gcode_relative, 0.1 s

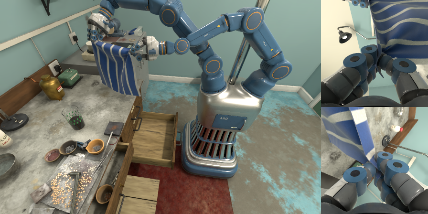R 95 -795 1079, 60 -39 -70, 59 -37 72, 0, tips 0 -4 116, 17 9 120, -18 7 119. L 179 -560 1065, 16 -99 -7, -1 7 -100, 0, tips 0 12 115, 17 -1 116, -17 -3 117. Camera 831 -347 1342, -72 -10 -69, -14 99 1

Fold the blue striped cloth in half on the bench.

T1 G91 G1 X-2.7 Y1.1 Z-7.7 A0.1 B0.1 C0.2 S0.0
T2 G91 G1 X-2.2 Y1.3 Z-8.0 A0.0 B0.0 C-0.9 S0.0
